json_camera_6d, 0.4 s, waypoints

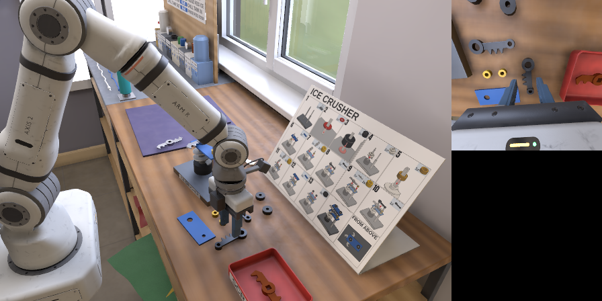R 11 179 825, 1 84 55, 57 44 -69, 38. Camera 643, 0 -84 -54
{"arm": {"position": [0.011, 0.179, 0.825], "rotation": [0.822, -0.317, 0.473, 0.570, 0.445, -0.691], "gripper": 0.038}}

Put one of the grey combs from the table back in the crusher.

{"arm": {"position": [0.010, 0.205, 0.842], "rotation": [0.822, -0.318, 0.472, 0.569, 0.442, -0.694], "gripper": 0.048}}
